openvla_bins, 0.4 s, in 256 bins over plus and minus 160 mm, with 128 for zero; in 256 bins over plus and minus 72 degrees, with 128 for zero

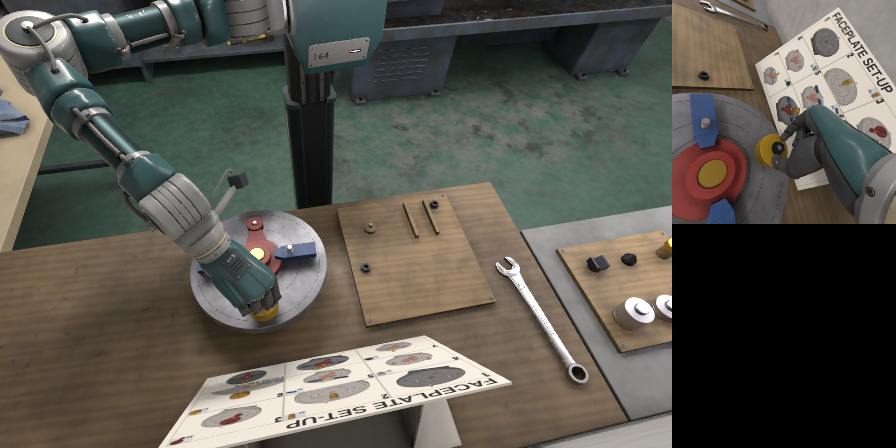R -133 126 669, -3 57 82, 83 47 -30, 14, tips 15 27 124, 15 67 125, 6 44 73, -10 41 63, -22 40 56. Base. Camera 734, 2 -58 -82

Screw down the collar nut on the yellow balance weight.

129 128 128 129 92 78 36 128 128 128 128 128 128 128 128 129 128 128 130 129 128 130 128 128 128
